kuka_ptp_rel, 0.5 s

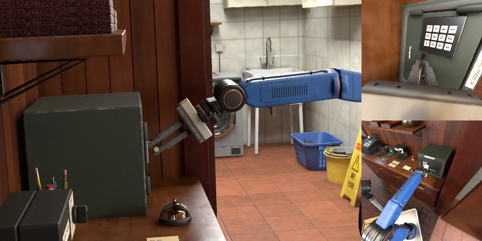R joints -49 -7 100 -7 29 -82, 739 445 1046, 60 60 -53, 37 38 85, 17. Camera -465 1730 1410, 64 -75 -16, -76 -64 -4

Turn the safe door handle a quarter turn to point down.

PTP_REL {A1 -6.39, A2 0.52, A3 4.87, A4 -40.30, A5 2.72, A6 17.56}
GRIP(0.1)
